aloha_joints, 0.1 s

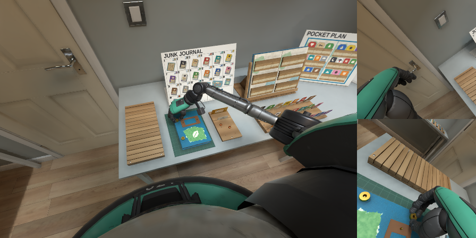R joints 37 38 -53 86 80 -61 -55, 449 -109 18, 0 -1 -100, 15 99 -1, 8, tips 14 36 123, 24 59 125, 7 59 124, -10 41 58, -22 40 53. L joints 103 70 -58 116 86 -101 43, 406 274 507, 0 0 -100, -100 0 0, 96, tips 15 12 123, 21 -106 124, 4 -106 125, -13 -107 122, -28 -104 102. Torso joints 360. Base. Head -14 54. Camera 82 -18 580, 54 -14 -83, -25 -97 1
[1.805, 1.222, -1.004, 2.021, 1.504, -1.770, 0.750, 1.00, 0.015, 0.012, 0.123, 0.021, -0.106, 0.124, 0.004, -0.106, 0.125, -0.013, -0.107, 0.122, -0.028, -0.104, 0.102, 0.637, 0.665, -0.919, 1.495, 1.388, -1.056, -0.968, 0.08, 0.014, 0.036, 0.123, 0.024, 0.059, 0.125, 0.007, 0.059, 0.124, -0.010, 0.041, 0.058, -0.022, 0.040, 0.053, 0.360, 0.000, 0.000, 0.000, -0.249, 0.947]

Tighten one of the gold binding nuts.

[1.806, 1.221, -1.004, 2.021, 1.504, -1.771, 0.750, 1.00, 0.015, 0.012, 0.123, 0.021, -0.106, 0.124, 0.004, -0.106, 0.125, -0.013, -0.107, 0.122, -0.028, -0.104, 0.102, 0.499, 0.724, -0.865, 1.691, 1.041, -0.884, -0.370, 0.00, 0.017, 0.046, 0.120, 0.022, 0.053, 0.123, 0.006, 0.054, 0.122, -0.010, 0.042, 0.056, -0.022, 0.041, 0.051, 0.360, 0.000, 0.000, 0.000, -0.249, 0.947]
